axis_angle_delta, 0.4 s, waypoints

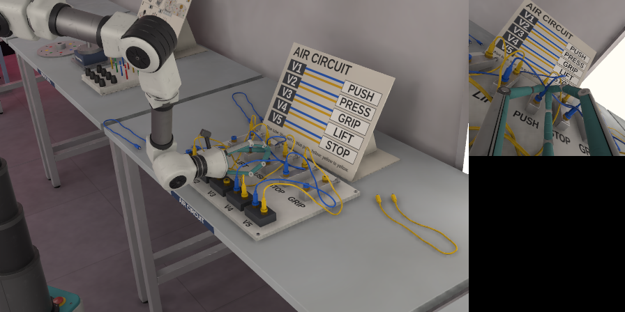R 348 -711 76, 84 -52 -14, -52 -85 5, 4, tips 0 -12 198, 7 4 198, -1 5 197. Base. Camera -1042 -1351 902, 78 41 -48, 43 -90 -7

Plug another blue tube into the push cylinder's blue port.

position: -0.1 0.1 -1.1; rotation: 0.54 0.84 0.02 0.2; gripper: 3.5; thumb: 0.0 2.7 -1.2; index: -3.1 -1.8 -1.8; middle: 2.7 -2.0 -1.7
